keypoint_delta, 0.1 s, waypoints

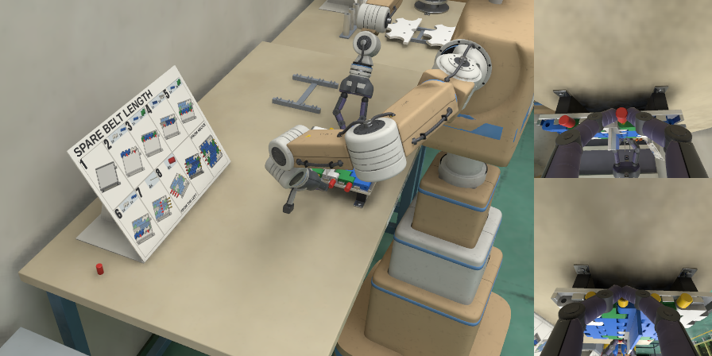R 222 907 1392, -21 87 -46, 91 0 -42, 0, tips 0 -8 146, 0 4 147. L 108 907 1142, 30 71 64, -91 0 41, 7, tips 0 11 145, 0 -13 146. Base. Camera 1830, 0 61 79, 100 0 0

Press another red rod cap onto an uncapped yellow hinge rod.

R500500500500500499500500499t500503499i500495498 L500500499506499498494499504t500484492i500523489 B500500499
